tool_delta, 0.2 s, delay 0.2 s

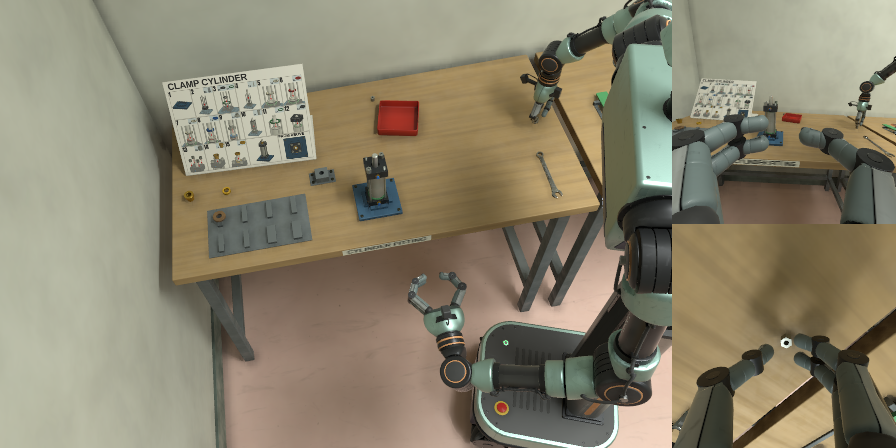R 509 1432 1300, 0 100 0, 60 0 80, 21, tips 0 -20 145, 12 19 147, -12 18 147. L 113 1237 652, -17 -10 98, 99 0 17, 29, tips 0 24 129, 12 -23 131, -12 -23 131. Base. Camera 2317, -7 84 54, 100 9 0

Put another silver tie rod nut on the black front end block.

R502500510500500500496t500501500i500499500m500498500 L500500500500500500499t500500500i500501500m500500500 B500500500
